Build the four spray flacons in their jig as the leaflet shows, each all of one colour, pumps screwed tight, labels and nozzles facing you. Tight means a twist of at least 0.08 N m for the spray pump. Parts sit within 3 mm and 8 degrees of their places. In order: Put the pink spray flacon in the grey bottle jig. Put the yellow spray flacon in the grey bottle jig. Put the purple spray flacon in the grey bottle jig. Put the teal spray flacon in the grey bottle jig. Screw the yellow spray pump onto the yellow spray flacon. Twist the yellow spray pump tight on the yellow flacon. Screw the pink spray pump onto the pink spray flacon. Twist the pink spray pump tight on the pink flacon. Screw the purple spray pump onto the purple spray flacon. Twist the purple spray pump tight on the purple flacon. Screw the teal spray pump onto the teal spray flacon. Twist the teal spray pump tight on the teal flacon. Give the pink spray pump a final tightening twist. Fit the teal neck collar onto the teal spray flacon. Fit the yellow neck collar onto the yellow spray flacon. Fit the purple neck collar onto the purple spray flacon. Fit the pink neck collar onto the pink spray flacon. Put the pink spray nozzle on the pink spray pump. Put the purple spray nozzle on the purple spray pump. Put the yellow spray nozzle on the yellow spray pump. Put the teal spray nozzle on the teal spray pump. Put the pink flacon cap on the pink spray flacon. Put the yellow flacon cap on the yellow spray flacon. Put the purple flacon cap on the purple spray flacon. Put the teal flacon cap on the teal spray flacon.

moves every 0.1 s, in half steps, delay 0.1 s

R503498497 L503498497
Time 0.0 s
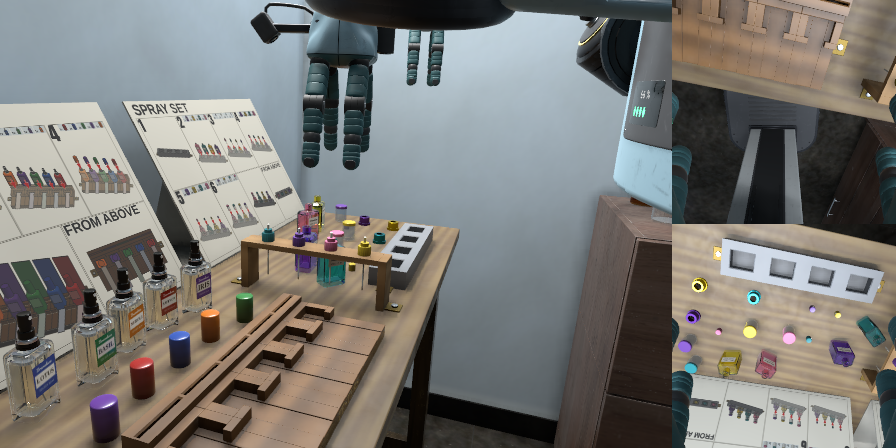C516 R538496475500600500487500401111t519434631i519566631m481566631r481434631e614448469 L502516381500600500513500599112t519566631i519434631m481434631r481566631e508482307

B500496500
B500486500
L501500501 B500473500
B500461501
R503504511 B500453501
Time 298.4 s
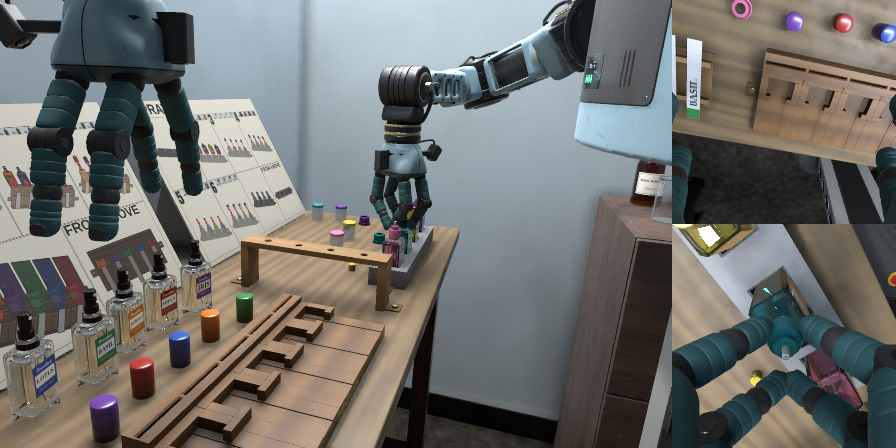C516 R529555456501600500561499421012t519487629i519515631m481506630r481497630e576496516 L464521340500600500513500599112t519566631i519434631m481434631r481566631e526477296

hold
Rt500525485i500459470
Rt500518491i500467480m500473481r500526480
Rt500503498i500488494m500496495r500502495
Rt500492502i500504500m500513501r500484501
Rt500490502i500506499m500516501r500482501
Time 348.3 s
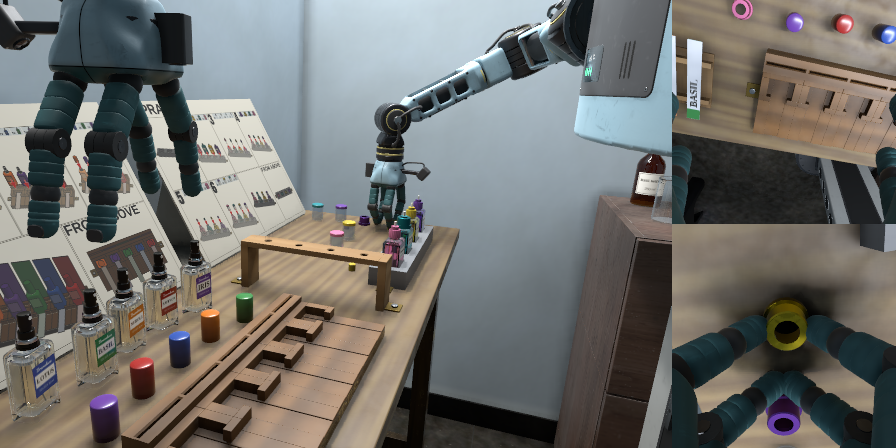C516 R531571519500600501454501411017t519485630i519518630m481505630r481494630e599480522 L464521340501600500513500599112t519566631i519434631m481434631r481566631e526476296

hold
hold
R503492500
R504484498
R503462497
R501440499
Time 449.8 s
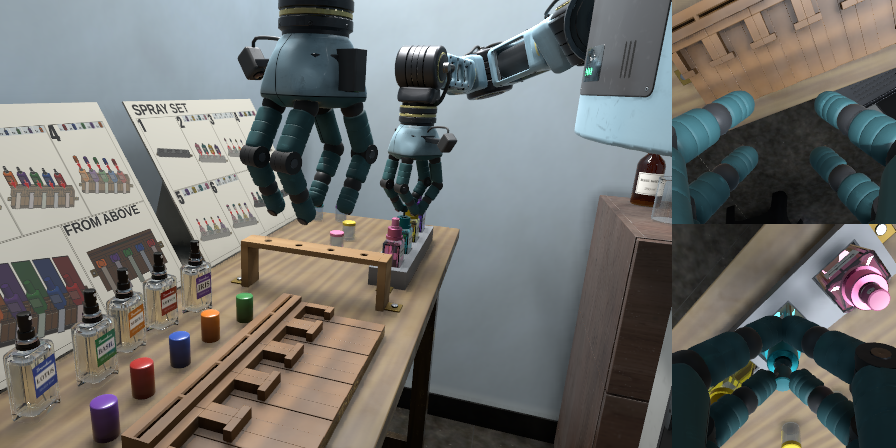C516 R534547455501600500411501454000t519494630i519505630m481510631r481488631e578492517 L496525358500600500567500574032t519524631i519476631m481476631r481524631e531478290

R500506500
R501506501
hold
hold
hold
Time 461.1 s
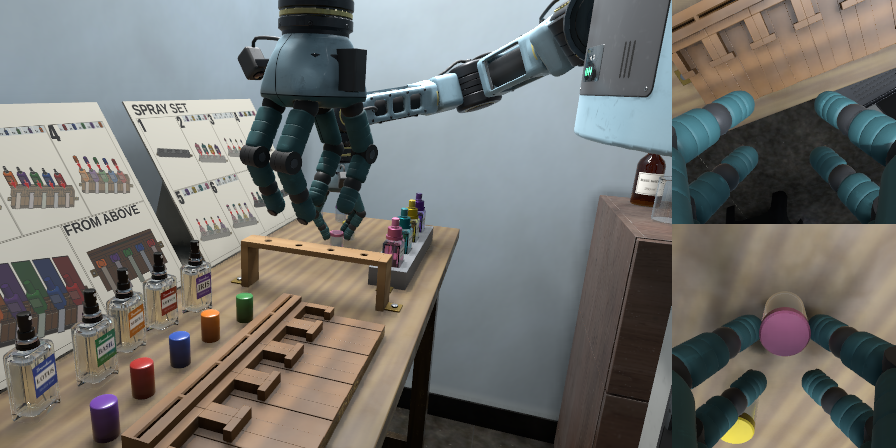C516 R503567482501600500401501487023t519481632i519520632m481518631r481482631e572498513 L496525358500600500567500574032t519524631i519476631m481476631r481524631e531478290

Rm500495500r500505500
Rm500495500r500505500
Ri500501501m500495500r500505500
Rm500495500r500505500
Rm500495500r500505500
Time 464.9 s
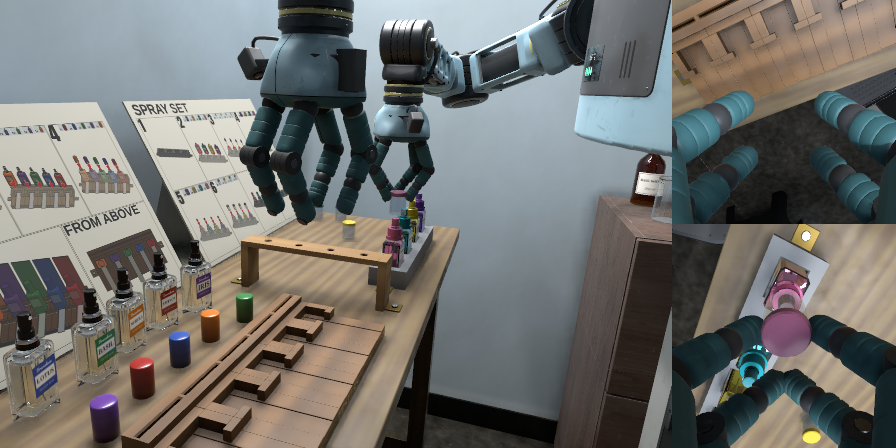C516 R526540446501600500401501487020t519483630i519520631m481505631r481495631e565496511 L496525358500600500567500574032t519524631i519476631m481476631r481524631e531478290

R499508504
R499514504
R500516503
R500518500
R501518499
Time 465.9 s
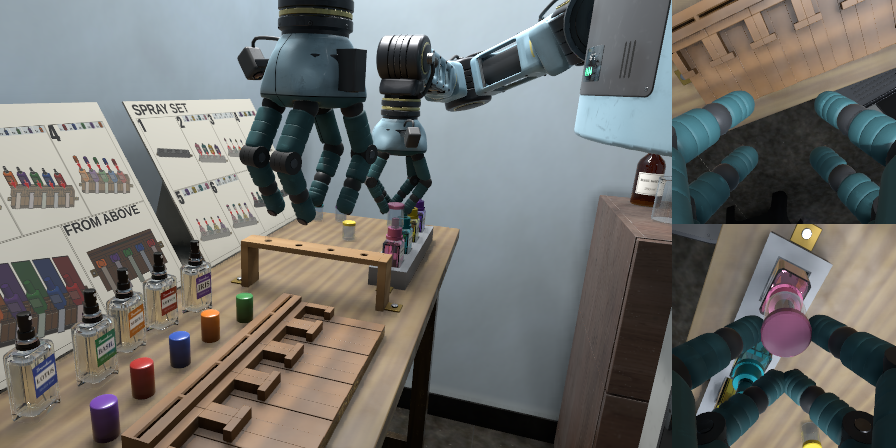C516 R526545447501600500401501488020t519483630i519520631m481505631r481495631e566498511 L496525358500600500567500574032t519524631i519476631m481476631r481524631e531478290

hold
R503502500
R503506500
R503508500
R501508501
R501508501
R501508501
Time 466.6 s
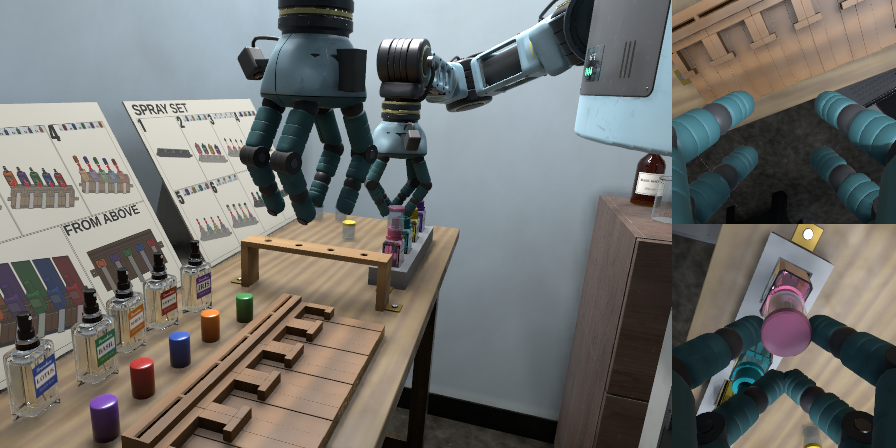C516 R526546447501600500401501487020t519483630i519520631m481505631r481495631e567498511 L496525358500600500567500574032t519524631i519476631m481476631r481524631e531478290

hold
hold
R503500500
hold
hold
R503502500t500516494i500473488m500474484r500525484
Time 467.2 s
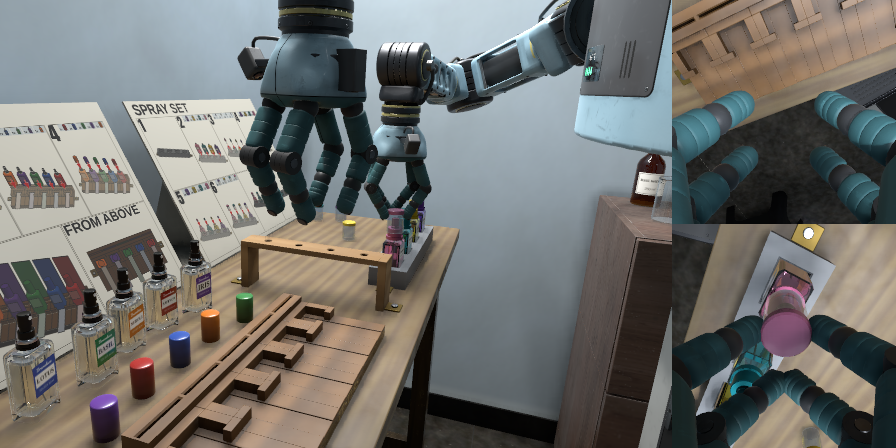C516 R526547447501600500401501487020t519483630i519520631m481505631r481495631e567498511 L496525358500600500567500574032t519524631i519476631m481476631r481524631e531478290

R503506500t500519492i500469484m500470480r500529480
R503508500i500468484r500530480
R503510500
R501510499
R501510499
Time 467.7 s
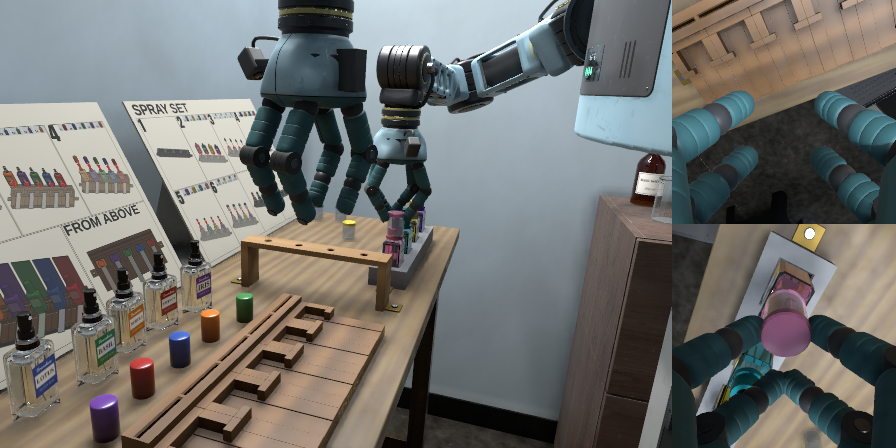C516 R526548447501600500401501487019t519483630i519519631m481505631r481495631e567499511 L496525358500600500567500574032t519524631i519476631m481476631r481524631e531478290

R501510501
R501512501
R503512503
R503514503
hold
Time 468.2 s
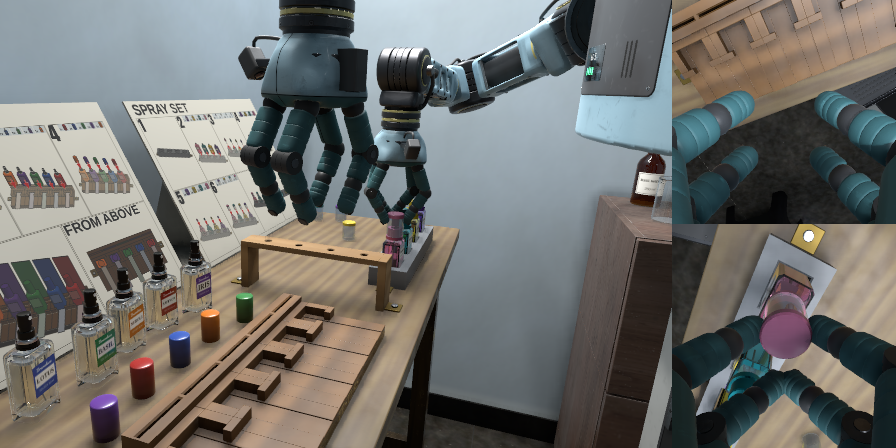C516 R526549446500600500401500487019t519483630i519519631m481505631r481495631e567499511 L496525358500600500567500574032t519524631i519476631m481476631r481524631e531478290

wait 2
R503508503t500518493i500471485m500472481r500528481
R503504503t500516493i500474488m500474483r500526484
R503500503t500515494i500476489m500476485r500524485
R503496503t500514494i500477490m500477486r500523486
R501492501t500513495i500478491m500478487r500522487
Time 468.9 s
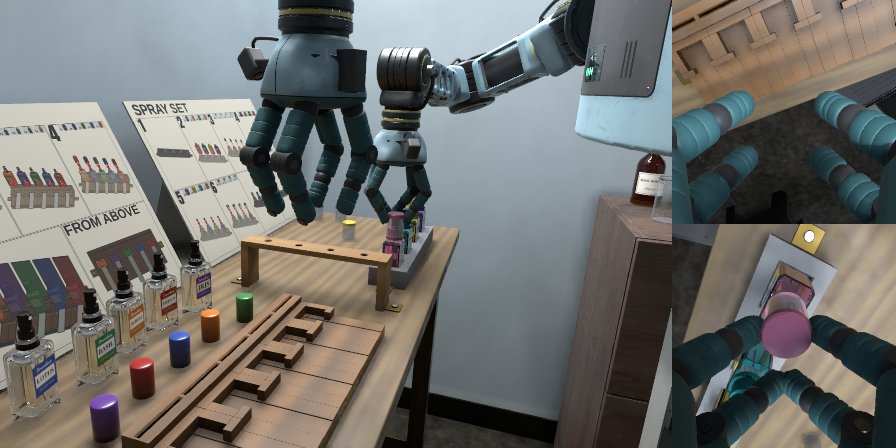C516 R526549446500600499401500487020t519483630i519519630m481505631r481495631e568499511 L496525358500600500568500574032t519524631i519476631m481476631r481524631e531478290

R501490501m500479488r500521488
R503490500t500512495i500479492
Rt500512496m500480488r500520489
hold
hold
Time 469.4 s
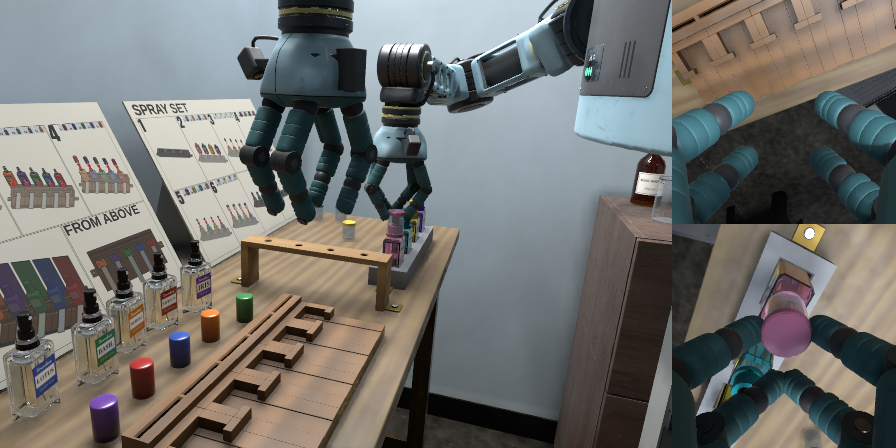C516 R526547447501600500401501488020t519483630i519520631m481505631r481495631e567498511 L496525358500600500567500574032t519524631i519476631m481476631r481524631e531478290

hold
Ri500480492m500480489
R500502500
R500504500
R500506500
R503506500
R503504500
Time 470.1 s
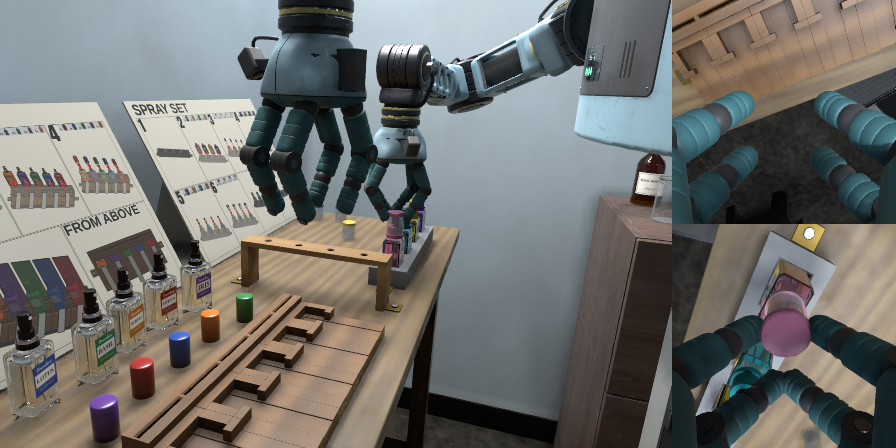C516 R526548447501600500401501487020t519483630i519519631m481505631r481495631e567498511 L496525358500600500567500574032t519524631i519476631m481476631r481524631e531478290

hold
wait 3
Rt500506498i500490497m500490495r500510495
Rt499500500i500501500m500499500r500499500
Rt500498500i500502500m500502500r500498500
Rt500496500i500504500m500504500r500496500
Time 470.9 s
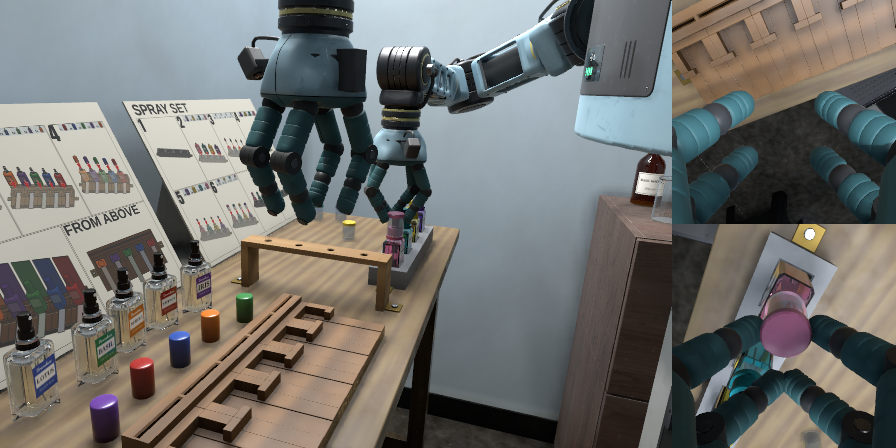C516 R526549447501600500401501487022t519482630i519520631m481506631r481494631e567499511 L496525358500600500567500574032t519524631i519476631m481476631r481524631e531478290

Rt500489500i500510500m500516499r500485499
Rt500487500i500512500m500520499r500481499
Rt500494501i500506500r500484500
Rt500501500i500498500
Ri500496500m500504500
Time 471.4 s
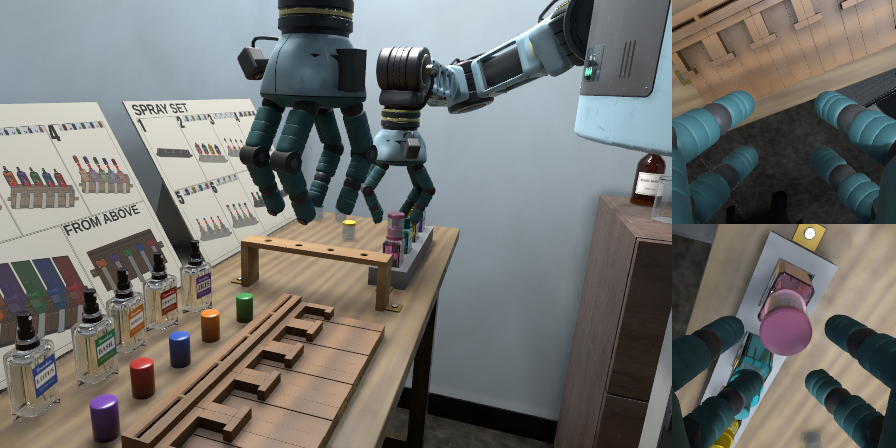C516 R526549447501600500401501487045t519470631i519531631m481523631r481477631e567499511 L496525358500600500568500574032t519524631i519476631m481476631r481524631e531478290

Rt500502500
hold
hold
R501486499
R501474501
R496460519
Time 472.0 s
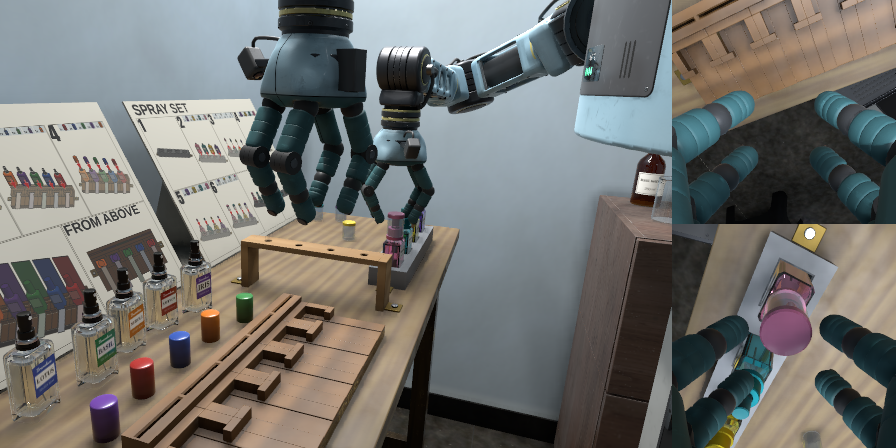C516 R526548447501600500401501487038t519473631i519527631m481527631r481473631e567499511 L496525358500600500567500574032t519524631i519476631m481476631r481524631e531478290

R490456543500504500500
R482466576500508500500
R473484603500510500500
R468496620500512500500
R465502629500512500500
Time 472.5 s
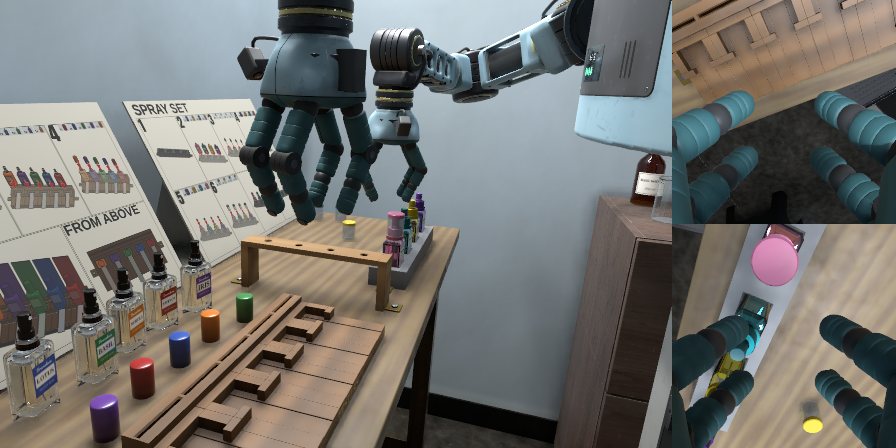C516 R523541457501600500400501491038t519473631i519527631m481527631r481473631e572493515 L496525358500600500567500574032t519524631i519476631m481476631r481524631e531478290

R464502630500512500500
R464504630501512501500
R464504630501512501500
R465508629501512501500
R469522613501510501500
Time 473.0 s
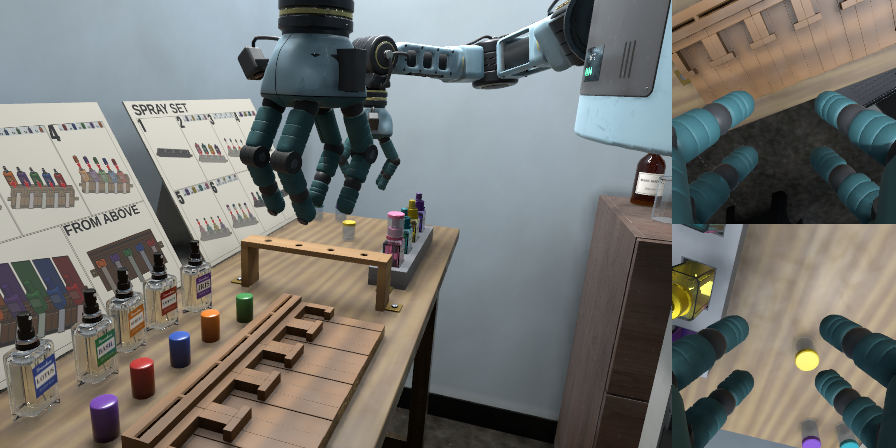C516 R516542483501600499400501499038t519473631i519527631m481527631r481473631e583486520 L496525358500600500567500574032t519524631i519476631m481476631r481524631e531478290

R475540592503508500500
R484560556
R493572526
R497570506
R501556499
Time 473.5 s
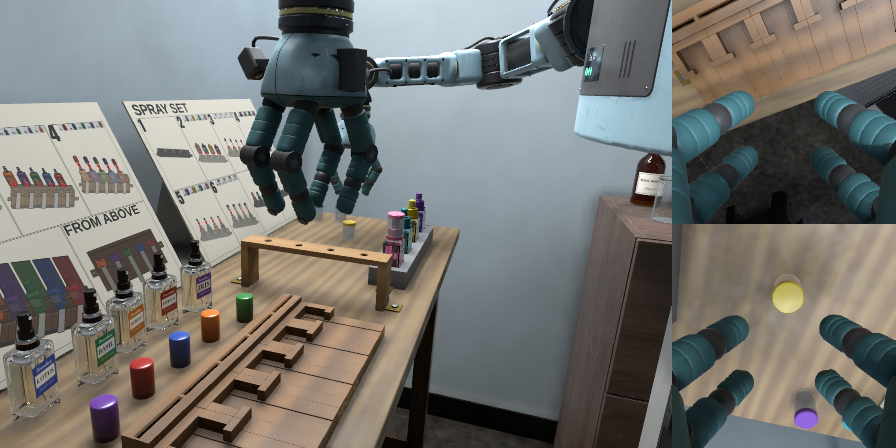C516 R511551501501600499400501504038t519473631i519527631m481527631r481473631e584487520 L496525358500600500567500574032t519524631i519476631m481476631r481524631e531478290

R503536497
hold
hold
hold
hold
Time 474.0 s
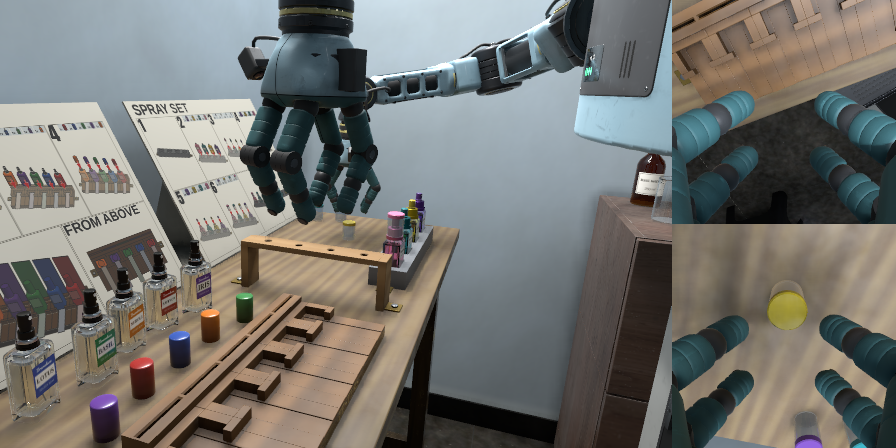C516 R511559501501600500400501504038t519473631i519527631m481527631r481473631e584489519 L496525358500600500567500574032t519524631i519476631m481476631r481524631e531478290

R500504500
R500510500
R500520500
R500526500
R501530499
R500530497
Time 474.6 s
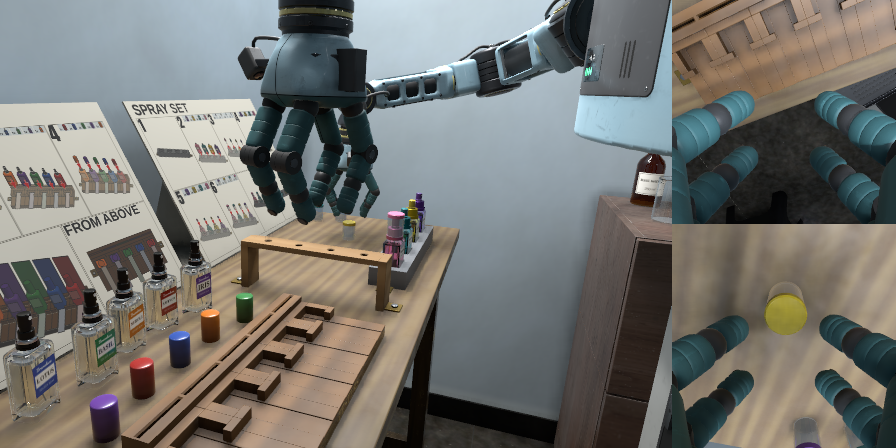C516 R511561501501600500400501504038t519473631i519527631m481527631r481473631e583491519 L496525358500600500567500574032t519524631i519476631m481476631r481524631e531478290

R501526499
R501520499
R503512500
hold
hold
